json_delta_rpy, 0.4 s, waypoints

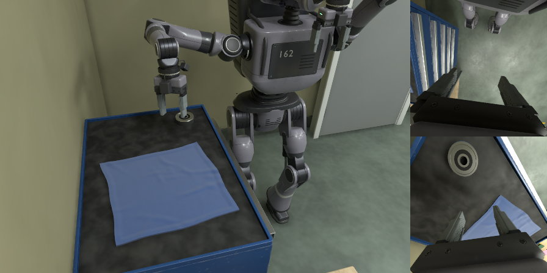R 336 -539 1064, 16 1 -99, 56 82 10, 65. L 341 -7 1242, 0 0 -100, 0 100 0, 94. Camera 1252 -670 1620, -79 21 -58, 25 97 0

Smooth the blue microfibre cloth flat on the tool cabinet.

{"right": {"position": {"x": 34.4, "y": -63.6, "z": -31.3}, "rotation": {"roll": 3.3, "pitch": 0.3, "yaw": -22.3}, "grip": 0.47}, "left": {"position": {"x": 0.2, "y": -0.1, "z": 0.0}}}
